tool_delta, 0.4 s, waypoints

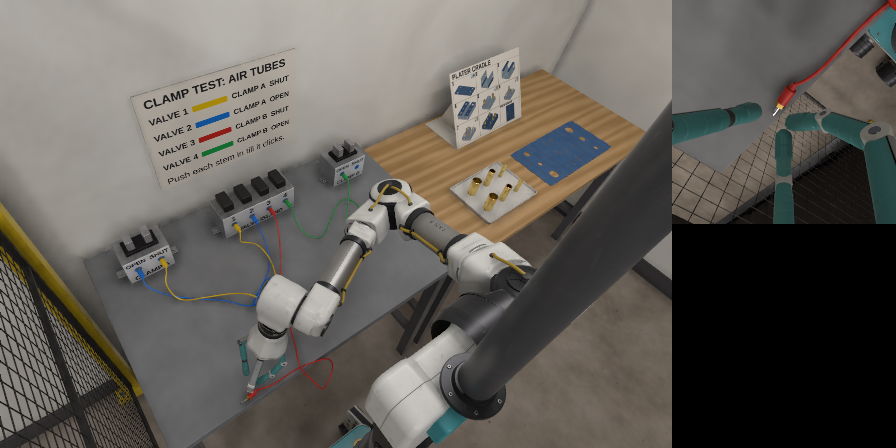R -104 1014 341, -21 96 -21, 71 0 -70, 17, tips 0 -29 200, 7 4 200, -7 4 199. Base. Camera 1955, 6 78 63, 100 -8 0

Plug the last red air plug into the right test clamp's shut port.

R495506502499500497501t500501500i500500500m501500500 B500500500
